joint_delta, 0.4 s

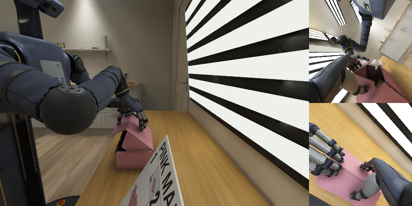R joints 71 23 -79 120 51 -101 85, 428 -13 146, -20 -1 -98, 98 5 -20, 84, tips 15 -3 124, 21 96 127, 4 97 125, -13 97 122, -28 97 106. L joints 9 43 -23 107 132 -60 -106, 411 90 137, 24 -81 -54, 26 59 -77, 62, tips 15 -9 124, 21 -87 125, 4 -87 126, -13 -80 122, -28 -82 109. Torso joints 656. Base. Camera 523 -605 376, 1 98 -22, 100 -1 2

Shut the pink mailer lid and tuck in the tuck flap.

R491503473521437508517497t500507501i500506498m500500500r500498500l501499501 L501500500499499501501499t500501500i500500500m500501499r500494500l501496500 B500500500
